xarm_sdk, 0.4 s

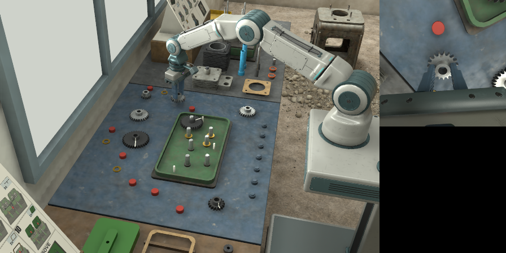R 694 -239 43, 0 0 -100, 39 92 0, 28. Base. Camera 281 1265 1039, 19 -78 -60, -97 -24 1
arm.set_servo_cartesian([694.3, -238.9, 43.0, -179.9, 0.2, 156.9])
arm.set_gripper_position(218)
base.move(0.0, 0.0, 0.0)

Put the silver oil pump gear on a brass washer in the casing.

arm.set_servo_cartesian([634.9, -173.9, 79.9, -179.9, 0.0, 157.7])
arm.set_gripper_position(4)
base.move(0.1, 0.0, 0.0)
